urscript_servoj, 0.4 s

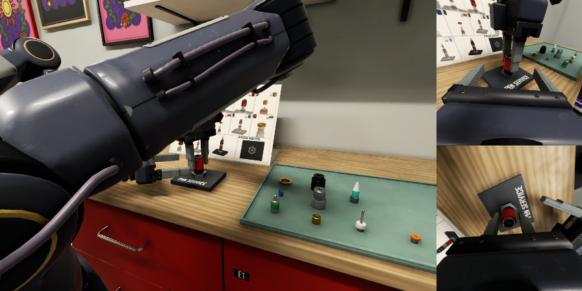R joints 17 62 55 82 -67 79 -21, 540 -98 60, 0 0 -100, -95 31 0, 42. L joints 3 66 15 120 149 68 -31, 503 -60 64, 73 -68 -9, -68 -73 0, 110. Torso joints 530. Base. Camera 16 -403 288, 87 40 -29, 41 -91 -3
servoj([0.2939, 1.0768, 0.9522, 1.4250, -1.1658, 1.3807, -0.3583]) # right
rq_move(158) # right
servoj([0.0529, 1.1536, 0.2674, 2.0867, 2.6088, 1.1818, -0.5395]) # left
rq_move(0) # left
set_torso([0.530])
set_base([0.000, 0.000, 0.0000])

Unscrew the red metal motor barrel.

servoj([0.2419, 1.0189, 0.8374, 1.4262, -1.0736, 1.3129, 0.4752]) # right
servoj([0.0522, 1.1505, 0.2685, 2.0885, 2.6105, 1.1803, -0.5390]) # left
set_torso([0.529])
